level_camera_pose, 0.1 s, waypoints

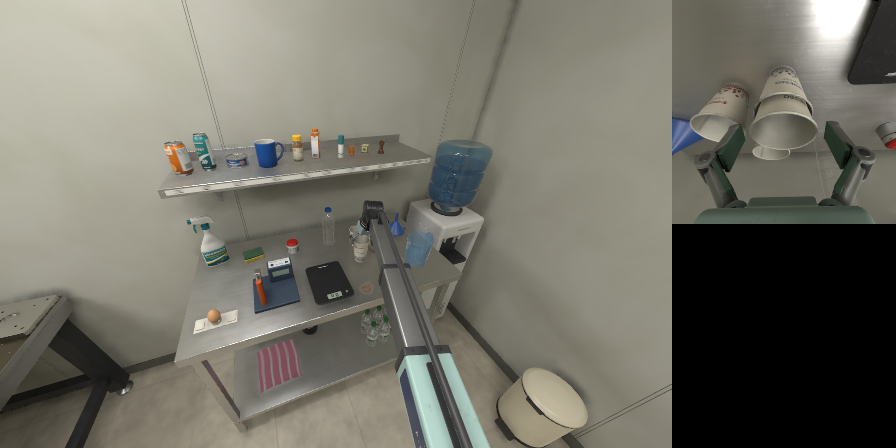R 122 661 856, -11 94 32, -94 0 -33, 96. Base. Camera 781, 0 55 83, 100 0 0
R531665464489594532406500467096 B500500500

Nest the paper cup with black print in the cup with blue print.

R531661462489594532405500467096
